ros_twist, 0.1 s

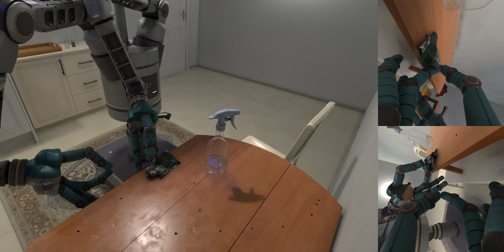R 497 -485 787, 37 87 -32, 17 -40 -90, 0, tips 0 -15 231, 37 145 221, 0 10 234, -37 145 221. L 601 -347 842, 81 -46 -36, 36 -8 93, 0, tips 0 12 233, 37 -124 232, 0 -15 237, -37 -124 233. Camera 1115 -720 1354, -56 64 -53, 74 67 2

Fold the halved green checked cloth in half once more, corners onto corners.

right_twist: {linear: {x: 0.000, y: 0.000, z: 0.000}, angular: {x: 0.00, y: 0.00, z: 0.00}}
right_gripper: {position: 0.000}
right_thumb: {thumb_x: 0.000, thumb_y: 0.000, thumb_z: 0.000}
right_index: {index_x: 0.000, index_y: 0.000, index_z: 0.000}
right_middle: {middle_x: 0.000, middle_y: 0.000, middle_z: 0.000}
right_ring: {ring_x: 0.000, ring_y: 0.000, ring_z: 0.000}
left_twist: {linear: {x: 0.000, y: 0.000, z: 0.000}, angular: {x: 0.05, y: 0.04, z: 0.10}}
left_gripper: {position: 0.000}
left_thumb: {thumb_x: 0.000, thumb_y: -0.020, thumb_z: 0.000}
left_index: {index_x: 0.000, index_y: 0.000, index_z: 0.000}
left_middle: {middle_x: 0.000, middle_y: 0.011, middle_z: -0.010}
left_ring: {ring_x: 0.000, ring_y: 0.000, ring_z: 0.000}
